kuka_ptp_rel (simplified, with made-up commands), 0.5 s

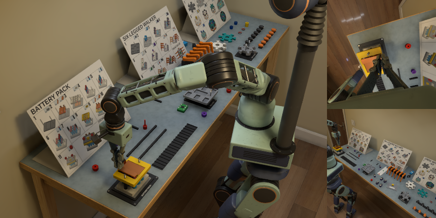R joints -71 51 -55 92 46 62 -71, 473 306 116, 0 -1 -100, 96 -27 0, 2. Torso joints 405. Base. Camera 46 1272 1173, 21 -76 -61, -96 -27 1

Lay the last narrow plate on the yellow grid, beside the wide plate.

PTP_REL {A1 -1.36, A2 4.67, A3 -1.14, A4 -5.98, A5 -4.87, A6 4.34, A7 6.00}
GRIP(0.0)
